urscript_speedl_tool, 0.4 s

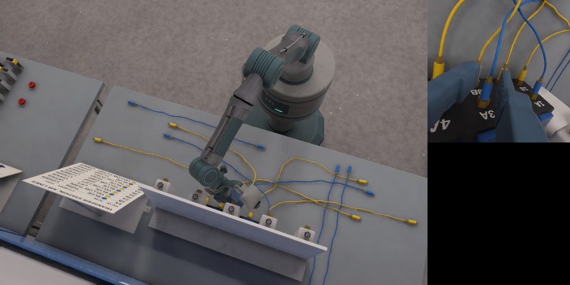R 28 1342 302, 46 86 -21, 83 -50 -26, 26. Base. Camera 1437, -4 93 37, 100 5 0

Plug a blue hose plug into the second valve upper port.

speedl(in_tool([0.100, 0.071, -0.081, -0.01, 0.11, -0.20]), a=5)
rq_move(180)
set_base([0.000, 0.000, 0.000])
